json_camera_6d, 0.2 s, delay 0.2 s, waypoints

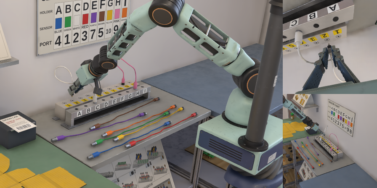R -266 -18 1870, -53 40 75, -73 24 -65, 13. Base. Camera 855, 9 -92 -39
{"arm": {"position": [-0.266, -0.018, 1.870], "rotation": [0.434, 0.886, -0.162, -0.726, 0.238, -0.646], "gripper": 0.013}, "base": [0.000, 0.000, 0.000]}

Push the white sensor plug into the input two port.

{"arm": {"position": [-0.263, -0.010, 1.876], "rotation": [0.446, 0.880, -0.161, -0.722, 0.248, -0.646], "gripper": 0.001}, "base": [0.000, 0.000, 0.000]}
